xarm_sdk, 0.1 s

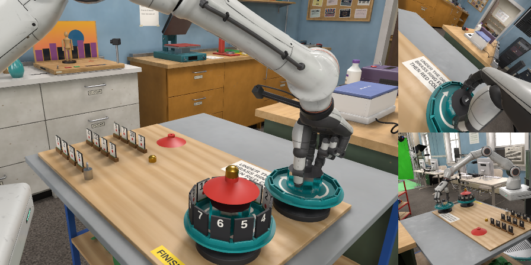R 810 80 112, -1 1 -100, 82 58 0, 74, tips 22 17 177, 34 113 178, 9 113 178, -15 61 80, -31 60 72. Base. Camera 335 -515 465, 29 89 -34, 95 -31 2
arm.set_servo_cartesian([809.9, 80.1, 111.6, -180.0, -0.9, 125.3])
arm.set_gripper_position(464)
arm.move_thumb(21.5, 17.1, 176.9)
arm.move_index(34.0, 113.0, 178.2)
arm.move_middle(9.0, 112.5, 178.3)
arm.move_ring(-14.5, 60.9, 79.7)
arm.move_little(-31.3, 59.7, 72.0)
base.move(0.0, 0.0, 0.0)

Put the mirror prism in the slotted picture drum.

arm.set_servo_cartesian([809.2, 80.3, 110.8, -180.0, -0.4, 116.2])
arm.set_gripper_position(372)
arm.move_thumb(23.3, 32.9, 175.8)
arm.move_index(33.0, 104.4, 177.9)
arm.move_middle(8.9, 104.2, 176.1)
arm.move_ring(-14.8, 61.2, 79.6)
arm.move_little(-30.7, 59.6, 71.9)
base.move(-0.2, 0.1, 0.0)
